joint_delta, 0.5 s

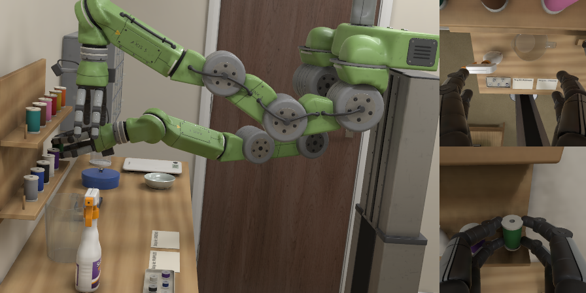R joints -19 5 67 34 138 44 -72, 787 -40 237, 96 0 -29, 0 -100 1, 24, tips 19 -20 146, 18 20 147, -18 19 146, -18 -21 145. L joints 0 75 34 8 109 160 -161, 681 198 345, 0 0 -100, 0 -100 0, 126, tips 18 74 147, 18 -74 147, -18 -74 147, -18 74 147. Torso joints 758. Camera 513 1652 645, -9 -97 -22, -99 7 9

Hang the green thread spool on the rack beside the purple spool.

R500496488503494486515485t500508498i500488496m500488496r500512496
